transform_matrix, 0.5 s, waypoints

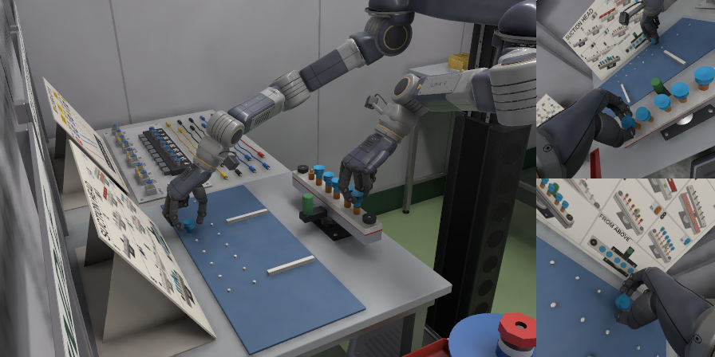R 701 -127 28, 0 -1 -100, 100 0 0, 34, tips 15 22 125, 24 71 126, 7 71 125, -10 40 66, -21 39 60. L 382 96 121, 0 -1 -100, -100 1 0, 18, tips 15 -30 125, 24 -63 125, 6 -63 125, -10 -43 56, -22 -42 51. Base. Camera 946 848 625, -38 -81 -45, -90 44 -3
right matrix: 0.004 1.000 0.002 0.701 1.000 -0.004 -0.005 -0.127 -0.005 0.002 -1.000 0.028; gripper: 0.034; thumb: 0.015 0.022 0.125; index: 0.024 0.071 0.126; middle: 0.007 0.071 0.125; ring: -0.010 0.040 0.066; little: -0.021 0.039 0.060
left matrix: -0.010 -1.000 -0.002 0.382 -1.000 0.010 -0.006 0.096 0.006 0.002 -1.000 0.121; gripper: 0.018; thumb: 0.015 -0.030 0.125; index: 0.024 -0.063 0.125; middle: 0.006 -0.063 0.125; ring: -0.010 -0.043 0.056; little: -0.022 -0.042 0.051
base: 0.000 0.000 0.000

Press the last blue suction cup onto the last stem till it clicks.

right matrix: 0.004 1.000 0.002 0.701 1.000 -0.004 -0.005 -0.127 -0.005 0.002 -1.000 0.029; gripper: 0.014; thumb: 0.015 0.032 0.124; index: 0.024 0.063 0.125; middle: 0.007 0.062 0.125; little: -0.022 0.039 0.059
left matrix: -0.009 -1.000 -0.002 0.382 -1.000 0.009 -0.007 0.096 0.007 0.002 -1.000 0.107; gripper: 0.001; thumb: 0.018 -0.061 0.111; index: 0.022 -0.047 0.120; middle: 0.006 -0.050 0.119; ring: -0.010 -0.044 0.056
